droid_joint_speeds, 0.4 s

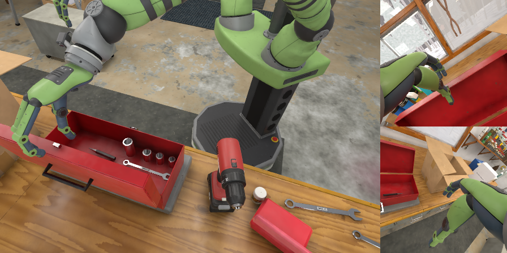R joints -34 39 -12 77 -37 42 43, 735 -7 382, 0 0 -100, 100 0 0, 118, tips 15 -28 141, 23 110 144, 6 110 144. L joints -8 47 -13 67 -83 37 91, 894 381 329, 32 25 -91, -72 -56 -41, 60, tips 15 -3 146, 23 -79 144, 6 -78 144. Torso joints 505. Camera 787 732 699, -32 -57 -76, -90 44 5

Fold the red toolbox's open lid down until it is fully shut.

[0.00, 0.00, 0.00, 0.00, 0.00, 0.00, 0.00, 0.00, 0.000, 0.000, 0.000, 0.000, 0.000, 0.000, 0.000, 0.000, 0.000, 0.04, 0.14, -0.05, -0.06, -0.07, -0.08, 0.12, 0.49, 0.000, 0.000, 0.000, 0.000, 0.000, 0.000, 0.000, 0.000, 0.000, 0.000]
